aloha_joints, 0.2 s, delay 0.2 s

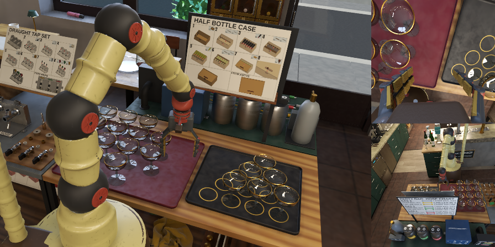R joints 21 0 34 105 -1 42 -29, 466 -169 158, 0 -1 -100, 15 -99 1, 110. Torso joints 259. Camera -522 -349 944, 83 14 -54, 21 -98 7
[0.368, -0.004, 0.587, 1.828, -0.010, 0.729, -0.508, 0.83, 0.259]

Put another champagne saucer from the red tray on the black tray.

[0.218, -0.003, 0.594, 1.833, 0.000, 0.711, -0.673, 0.83, 0.259]
